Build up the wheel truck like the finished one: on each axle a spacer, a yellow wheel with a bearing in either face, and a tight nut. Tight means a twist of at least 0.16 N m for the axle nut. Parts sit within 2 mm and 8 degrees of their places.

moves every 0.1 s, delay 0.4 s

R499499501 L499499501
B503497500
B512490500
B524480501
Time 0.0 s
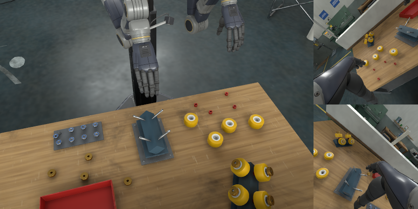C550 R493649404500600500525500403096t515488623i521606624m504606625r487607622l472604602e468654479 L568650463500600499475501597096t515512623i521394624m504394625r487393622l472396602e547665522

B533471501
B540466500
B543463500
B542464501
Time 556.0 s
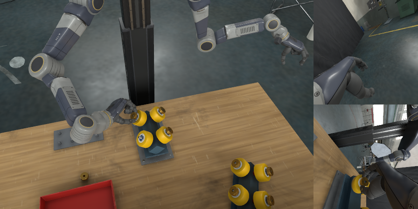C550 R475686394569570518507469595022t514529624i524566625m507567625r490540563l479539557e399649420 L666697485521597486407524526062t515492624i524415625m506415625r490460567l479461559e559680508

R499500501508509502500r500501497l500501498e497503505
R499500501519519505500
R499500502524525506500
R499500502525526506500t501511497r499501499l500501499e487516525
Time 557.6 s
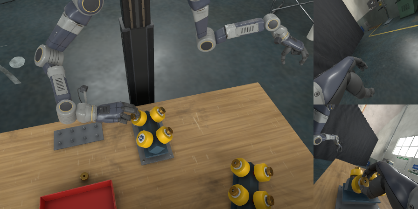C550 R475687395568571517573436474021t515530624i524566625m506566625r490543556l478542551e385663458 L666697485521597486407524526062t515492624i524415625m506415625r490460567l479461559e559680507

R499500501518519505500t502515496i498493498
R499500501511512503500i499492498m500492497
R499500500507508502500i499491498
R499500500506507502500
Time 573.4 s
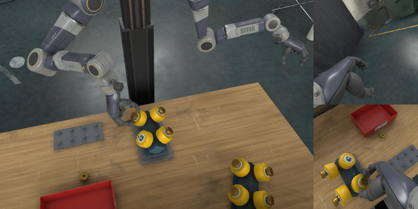C550 R476686395568571518456559433044t515517625i523576626m506576625r490540566l479539560e385656441 L666697485521597486407524526062t515492624i524415625m506415625r490460567l479461559e559679507

hold
R500500500498499500500
R500500501499500500500
Rt500504500i500494500m500495500
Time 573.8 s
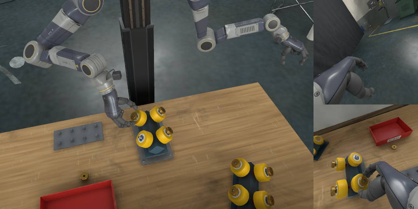C550 R475687396568571518479542412044t515517625i523576626m506576625r490540566l479539560e380656451 L666697485521597486407524526062t515492624i524415625m506415625r490460567l479461559e559680507

R499499501
Rt500504500i500494500m500495500
Rt500505500i500494500m500495500
Rt500505500i500494500m500495500
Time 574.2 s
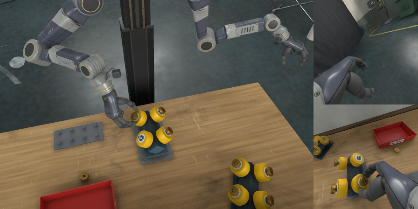C550 R476687395568571517481540410044t515517625i523576626m506576625r490540566l479539560e380656451 L666697485521597486407524526062t515492624i524415625m506415625r490460567l479461559e559680507

Rt500505500i500499500m500495500
Rt500505499m500495500
Rt500506500m500495500
Rm500499500
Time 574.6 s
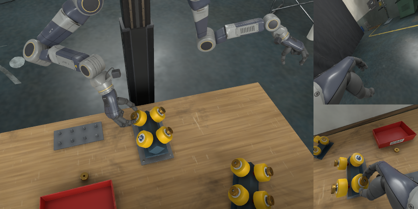C550 R475687395568571517481540410031t515523625i523568626m506570625r490540566l479539560e380656451 L666697485521597486407524526062t515492624i524415625m506415625r490460567l479461559e559680507

Rt500504499i500495499m500497499
Rt502516495i499489497m500491496r500500498l500500498
Rt503528489i498483495m499485493r500500497l501500497
Rt504531487i498482494m499483493
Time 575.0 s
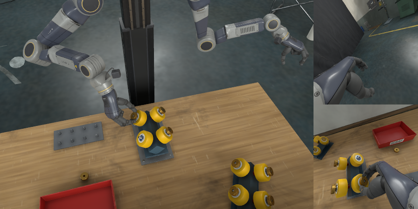C550 R475686395568571517481540410023t515529625i524568626m506566626r490540566l479539560e380656451 L666697485521597486407524526062t515492624i524415625m506415625r490460567l479461559e559680507

Rt504531487i498481494m499483493r500500497l501501497
Rt504528489i498483495m500485494r500500497
Rt504526490i497484495m500486494l500500498
Rm499486494r500500497l500500498
Rl500500498
hold
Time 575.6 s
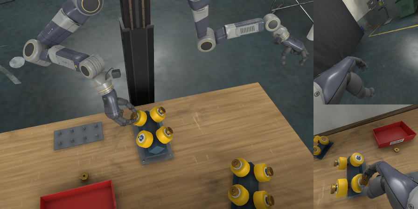C550 R475687395568571517481540410019t515530624i525566625m506564625r490540562l479540556e380656451 L666697485521597486407524526062t515492624i524415625m506415625r490460567l479461559e559680507

Rr500501497l500501498
hold
hold
R500499502r500501499l500501499
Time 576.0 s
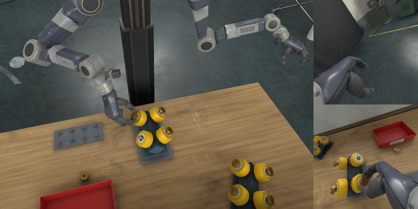C550 R475687395568571517481540410020t514530624i524566626m506564625r490540559l479540553e380656451 L666697485521597486407524526062t515492624i524415625m506415625r490460567l479461559e559680507

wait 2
R500499501503503501500t505531487i497481494m500484493r499501499
R500499501506506501500
R500499501508508502500
R500499501509509502500
R500499502509509502500
